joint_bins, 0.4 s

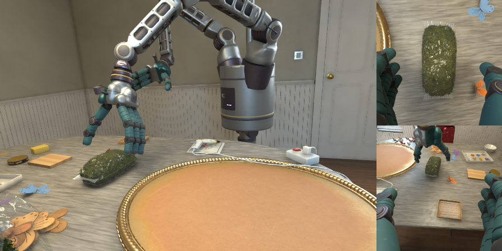R joints 14 39 0 134 125 48 -104, 674 -36 288, 64 65 -41, 73 -68 5, 202, tips 0 -119 232, 37 116 235, 0 116 235, -37 116 235. L joints 3 64 -7 67 136 -32 -25, 954 324 119, 33 19 -92, 62 -78 6, 197, tips 0 115 232, 37 -112 234, 0 -110 234, -37 -112 235. Torso joints 170. Camera 1059 1201 376, -43 -87 -24, -89 46 -6

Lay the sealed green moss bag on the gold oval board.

128 128 128 128 128 128 128 255 128 128 128 128 128 128 128 128 128 128 128 128 134 144 129 114 123 132 129 207 128 121 128 128 141 128 128 141 128 128 140 128 128
